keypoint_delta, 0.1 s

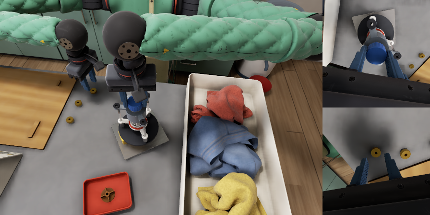R -248 575 507, -1 100 0, -33 0 -94, 36. L -57 443 326, 0 100 1, -100 0 -6, 40. Base. Camera 1470, 3 82 57, 100 -3 0

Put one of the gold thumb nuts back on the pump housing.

R502500499 L502500500510501501490501500 B500500500
